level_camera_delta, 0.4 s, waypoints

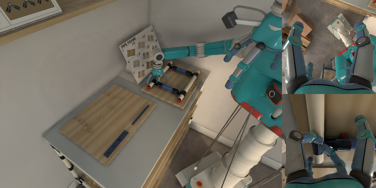R 118 767 914, 5 100 -2, 27 -4 -96, 0, tips 0 -25 110, 74 0 122, 0 -13 97, -74 0 122. L 249 225 293, 0 100 0, -45 0 89, 126, tips 0 73 123, 73 0 123, 0 -73 123, -73 0 123. Base. Camera 1616, 0 70 72, 100 0 0

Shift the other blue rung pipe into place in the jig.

R499503488499523498500t500516490i501500500m500499499r499500500 L499501498500500500500 B500500500
